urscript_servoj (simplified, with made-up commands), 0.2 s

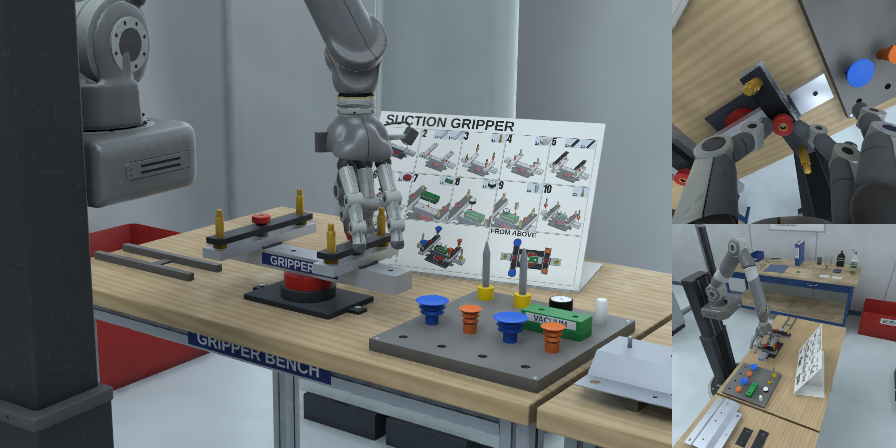R joints -5 33 -23 124 15 32 82, 474 -121 140, -2 -2 -100, -59 -80 3, 25, tips 0 -26 175, 30 97 175, 0 22 177, -30 98 174. Torso joints 940. Base. Camera -924 -1084 555, 79 57 -24, 58 -81 -1
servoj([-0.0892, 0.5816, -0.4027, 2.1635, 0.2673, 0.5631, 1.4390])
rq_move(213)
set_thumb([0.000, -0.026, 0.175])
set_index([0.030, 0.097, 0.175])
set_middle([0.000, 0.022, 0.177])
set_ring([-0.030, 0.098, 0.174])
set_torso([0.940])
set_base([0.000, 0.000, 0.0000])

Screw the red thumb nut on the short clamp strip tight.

servoj([-0.1904, 0.6152, -0.5264, 2.1570, 0.4030, 0.6214, 1.7700])
rq_move(238)
set_thumb([0.000, -0.010, 0.169])
set_index([0.030, 0.096, 0.175])
set_middle([0.000, 0.000, 0.168])
set_ring([-0.030, 0.094, 0.176])
set_base([0.000, 0.000, 0.0001])
